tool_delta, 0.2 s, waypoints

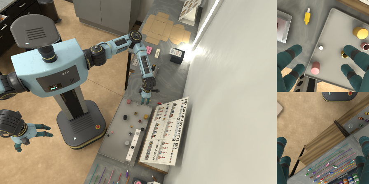R -369 799 189, 0 100 0, 85 0 52, 112, tips 19 -66 131, 19 66 131, -19 66 131, -19 -66 131. L 177 1066 570, 0 100 1, 6 1 -100, 65, tips 18 40 131, 19 -41 131, -19 -40 131, -19 40 131. Base. Camera 1198, 11 86 50, 99 -13 0

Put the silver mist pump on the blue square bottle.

R501501500500500500500 L448680500499500448501t500500500i500499500m500500500r500500500 B500500500
